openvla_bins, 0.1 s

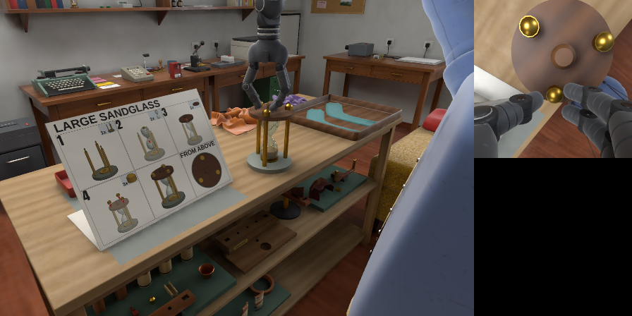R 85 -163 933, 0 90 44, 97 10 -22, 24, tips 0 -24 177, 15 23 178, -15 23 178. Base. Camera 493, -1 -90 -44

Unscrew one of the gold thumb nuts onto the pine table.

128 128 128 128 161 144 40 128 128 128 128 128 128 128 128 128 128 128 128
